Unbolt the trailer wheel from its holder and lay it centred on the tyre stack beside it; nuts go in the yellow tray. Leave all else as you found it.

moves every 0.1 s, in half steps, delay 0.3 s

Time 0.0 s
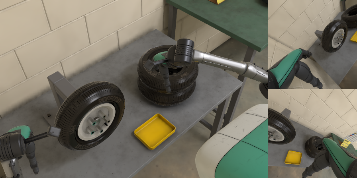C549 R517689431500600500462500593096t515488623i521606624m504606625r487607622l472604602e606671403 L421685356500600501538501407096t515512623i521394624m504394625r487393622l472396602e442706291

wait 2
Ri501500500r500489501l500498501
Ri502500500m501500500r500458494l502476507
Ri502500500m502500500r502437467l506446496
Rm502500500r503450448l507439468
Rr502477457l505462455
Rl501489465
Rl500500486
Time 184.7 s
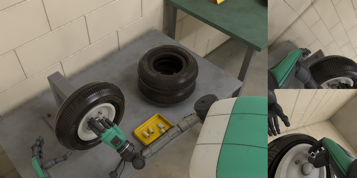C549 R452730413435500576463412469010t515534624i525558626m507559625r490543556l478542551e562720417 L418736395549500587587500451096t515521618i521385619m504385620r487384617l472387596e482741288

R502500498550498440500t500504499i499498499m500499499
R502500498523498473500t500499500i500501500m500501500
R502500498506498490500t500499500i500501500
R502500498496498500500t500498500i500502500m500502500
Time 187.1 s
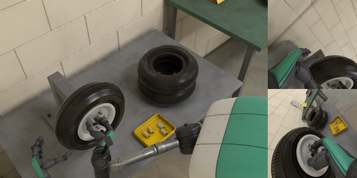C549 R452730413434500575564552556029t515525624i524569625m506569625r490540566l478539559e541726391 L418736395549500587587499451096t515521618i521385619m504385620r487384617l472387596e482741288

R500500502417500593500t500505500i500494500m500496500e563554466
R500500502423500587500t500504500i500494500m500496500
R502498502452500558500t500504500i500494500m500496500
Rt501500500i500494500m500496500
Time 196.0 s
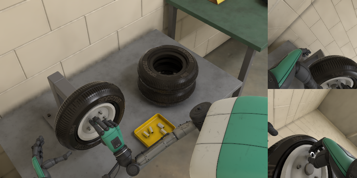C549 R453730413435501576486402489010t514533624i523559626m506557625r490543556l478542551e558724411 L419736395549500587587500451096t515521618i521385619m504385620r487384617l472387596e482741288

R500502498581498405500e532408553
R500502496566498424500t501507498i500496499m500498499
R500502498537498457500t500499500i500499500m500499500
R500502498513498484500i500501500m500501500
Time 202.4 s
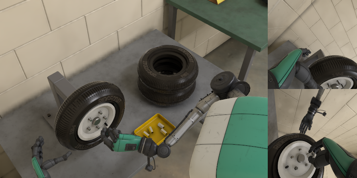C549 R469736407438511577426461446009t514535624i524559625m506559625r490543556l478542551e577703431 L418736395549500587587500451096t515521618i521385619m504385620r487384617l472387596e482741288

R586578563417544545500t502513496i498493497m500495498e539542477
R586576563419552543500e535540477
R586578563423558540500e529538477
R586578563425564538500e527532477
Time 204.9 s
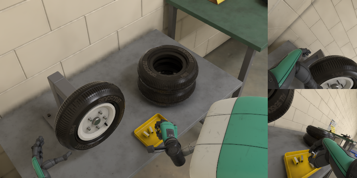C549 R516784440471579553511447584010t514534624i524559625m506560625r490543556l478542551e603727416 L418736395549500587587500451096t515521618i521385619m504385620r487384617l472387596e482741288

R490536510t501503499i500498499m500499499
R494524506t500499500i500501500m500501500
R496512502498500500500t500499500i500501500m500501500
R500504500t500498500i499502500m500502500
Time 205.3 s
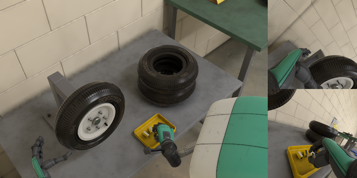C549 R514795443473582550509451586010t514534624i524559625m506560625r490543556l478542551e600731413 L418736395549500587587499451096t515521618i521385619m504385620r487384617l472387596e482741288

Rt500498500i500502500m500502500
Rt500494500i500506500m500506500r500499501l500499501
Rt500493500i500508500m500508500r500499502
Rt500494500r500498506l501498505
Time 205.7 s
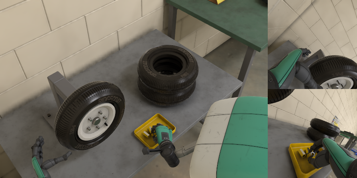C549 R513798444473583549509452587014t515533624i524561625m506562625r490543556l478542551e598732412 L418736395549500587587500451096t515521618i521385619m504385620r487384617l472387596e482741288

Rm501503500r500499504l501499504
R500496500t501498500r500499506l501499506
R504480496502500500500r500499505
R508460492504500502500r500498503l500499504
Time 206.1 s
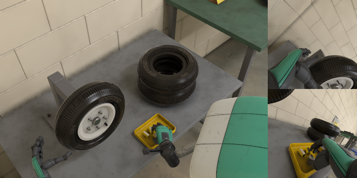C549 R513798444473583549509452587028t514526624i524568625m506569625r490542558l478540552e598732412 L418736395549500587587500451096t515521618i521385619m504385620r487384617l472387596e482741288

R512440490506500502500r500500502l500500502
R512430488506500504500r500500501e523478519
R512428486506500504500e521476519
R510436488e520484509
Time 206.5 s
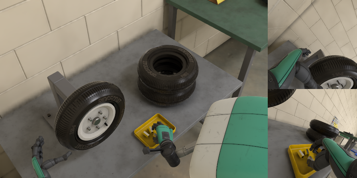C549 R514794443473582550509451587031t515524624i524569625m507570625r490540565l478539559e600731413 L418736395549500587587499451096t515521618i521385619m504385620r487384617l472387596e482741288

R508450492504500502500e520494499
R506466494e516500495
R504482496
hold
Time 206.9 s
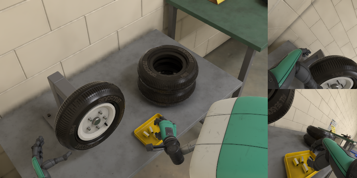C549 R516780441471580553510448585031t515524624i524569625m507570625r490540566l478539560e604727416 L418736395549500587587500451096t515521618i521385619m504385620r487384617l472387596e482741288

hold
hold
Rt500498501i500504501m500501500
Rt499484502i500520500m500511500r500499505l501499501
Rt499464498i499535496m499527499r498509529l501499514
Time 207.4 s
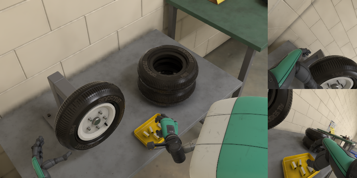C549 R517776440471579554511447584031t515524624i524569625m507570625r490540566l478539560e606727415 L418736395549500587587500451096t515521618i521385619m504385620r487384617l472387596e482741288

Rt500451488i498548486m498544492r496544548l497521540
Rt500457482i497540482m498546485r493581535l490561539
Rt499474484i498525485m498530486r498579508l489584507
Rt501490491i499510493m499516490r502543493l491563485
Rt501497496i500503498m500507495r503518492l499529481
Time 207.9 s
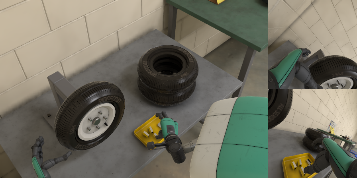C549 R517776440471579554511447584096t515490623i523605621m506597624r488549597l479539579e606727415 L418736395549500587587500451096t515521618i521385619m504385620r487384617l472387596e482741288

Rt501499498r502507496l502508492
R500492504494498510500t500504505i500494505m500494506r501497504l504495505
R498478510483494527500t500511509i500489509m500488510r500488509l503490510
R493460516471490547500t500511509i500488510m500487510r500488509l502490510
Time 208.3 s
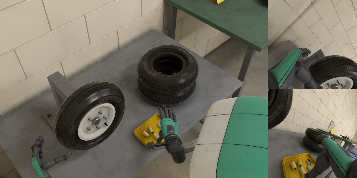C549 R517776440471579554511447584096t515464607i521630607m504629609r487626608l467622587e606727415 L418736395549500587587500451096t515521618i521385619m504385620r487384617l472387596e482741288

R485448519462484563500t500510506i500492506m500494504r500495504l501497503
R475442519454482574500i500494504m500496503r500497502l500498502
R465444523450480578500t500505503i500494502m500496501
R453448532449478580500t500493496i500498501m500498501
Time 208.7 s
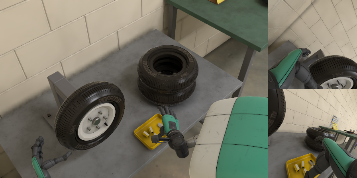C549 R515772441455578544516458589096t515473614i521620615m504620618r487619614l472615594e612722417 L418736395549500587587500451096t515521618i521385619m504385620r487384617l472387596e482741288

R443452540449474580500t500497498l500499501
R437454542454468576500t500502501i500503499
R435456540464464565500t500518506i500493502m500495501
R443464528476466551500t500500499i501500500m499500500
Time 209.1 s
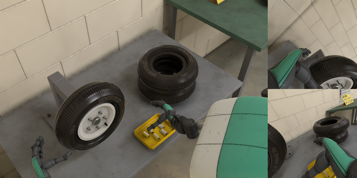C549 R507760445415552513514499599096t515478618i521613619m504615620r487616616l472613596e622709421 L418736395549500587587500451096t515521618i521385619m504385620r487384617l472387596e482741288

R452468516487470536500t500499499i500502499m500501500
R464478505495478522500t500508503i500497502m500498501
R476484503500486514500t500497499i500501500m500501500
R484490503502490510500t500501500i500499500m500499500e464576435
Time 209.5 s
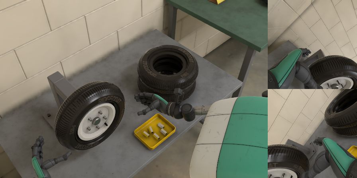C549 R493749451402508482484525596096t515485620i521611620m504613621r487616616l472613596e621715418 L418736395549500587587500451096t515521618i521385619m504385620r487384617l472387596e482741288

R488492502502492508500t500493497i500503498m500502499e464562443
R482480501510492508500e454552453
R470460497524488511500i500502500e439546458
R474456501532490509500e447532472
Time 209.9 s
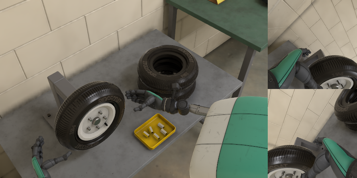C549 R487744451405496469469524592096t515482619i521613620m504614621r487616616l472613596e615732406 L418736395549500587587500451096t515521618i521385619m504385620r487384617l472387596e482741288

R492468504532500503500e482510493
R508488506522508497500e510498504
R508496504510506498500e512496504
Re502498500
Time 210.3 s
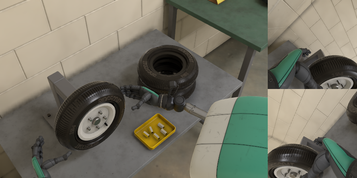C549 R483738451408495461461509592096t515480618i521615619m504615620r487616616l472613596e605741398 L418736395549500587587500451096t515521618i521385619m504385620r487384617l472387596e482741288

hold
hold
hold
Re500502498
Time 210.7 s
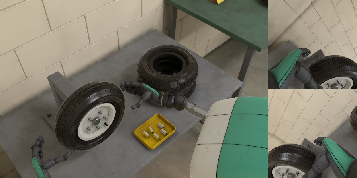C549 R484737452407500464464500593096t515479618i521615619m504615620r487616616l472613596e606741398 L419736395549500587587500451096t515521618i521385619m504385620r487384617l472387596e482741288

Re489512484
R500498500e475524465
Re460530451
Re454530447
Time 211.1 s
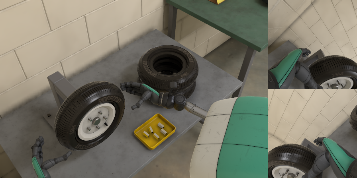C549 R484737452407500464464500593096t515479618i521615619m504615620r487616616l472613596e606741398 L418736395549500587587500451096t515521618i521385619m504385620r487384617l472387596e482741288

Re448528446
Re442524446
Re438518448
Re455510463
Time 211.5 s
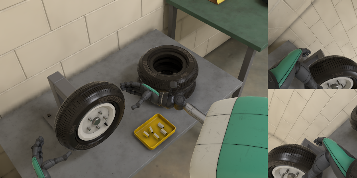C549 R484737452407500464464500593096t515479618i521615619m504615620r487616616l472613596e599746390 L418736395549500587587500451096t515521618i521385619m504385620r487384617l472387596e482741288

hold
hold
hold
R488498502 L500502514
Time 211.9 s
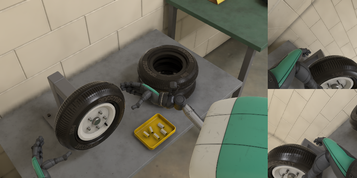C549 R484737452407500464464500593096t515479618i521615619m504615620r487616616l472613596e588750380 L418736395549500587587500451096t515521618i521385619m504385620r487384617l472387596e482741288

R476498503e493494518 L501504528e491490518
R462498499e497492526 L507506544e487488518
R458502493e501492528 L514508548e486488514
R459500483e503494522 L523506541e492494506
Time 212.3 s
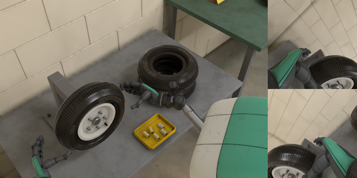C549 R482737453407500464464500593096t515479618i521615619m504615620r487616616l472613596e587750380 L419736396549500587587500451096t515521618i521385619m504385620r487384617l472387596e482741288

R467500477t500502501i500496502m500498501r500498502l500498502e509496516 L527500531t500498502i500503502m500503502r500503502l500503502e500500502
R477498477t500504503i500493504m500496503r500496503l500496503 L525500521t500496503i500505503m500505503r500505503l500505503e506504502
R483498483r500495503 L518500513i500505503m500505503r500506503l500504503e506504504
Ri500494503m500496503r500494503l500496503 L510498508t500494503i500505503m500505503r500506503l500505504e504502502
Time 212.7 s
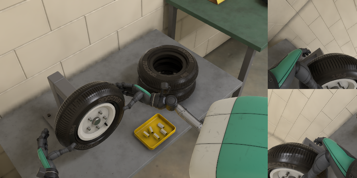C549 R474737451407499464464500593096t515479618i521615619m504615620r487616616l472613596e586748385 L422737405549500587587500451096t515521618i521385619m504385620r487384617l472387596e479739291

Rt500505503i500494503m500495503r500494503l500493504 Lt500495503i500505503m500505503r500505502l500505504e502500500
R500500500m500495502r500495502 Lt500495502i500506502m500506501r500504501l500505503
R500500498t500505502i500496501m500494501r500495501 L500500500t500494502i500506502m500506500r500504501l500504502
Rt500506502i500496500m500495500r500495500l501500500 Lt500494502i500505501m500505500r500506500l500502501
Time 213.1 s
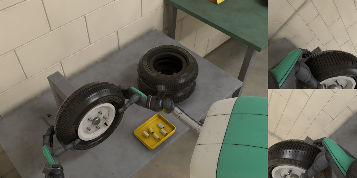C549 R471737448407500464464500593096t515483621i521607624m504610624r487610620l472608600e586748386 L425737408549500587587500451096t515516621i521391623m504391624r487392621l472393601e480739292

Ri500502499m500494500r500495500l500501500 Lt500500501i500502500m500506500r500506500l500499500
Rt500499500m500494500r500495500 Lt500501500i501496499m500506501r500505500
Rm500494500r500495500 Lm500505500r500506500l500501500
Rm500494500r500495500l500498501 Lm500505500r500506500l500504502
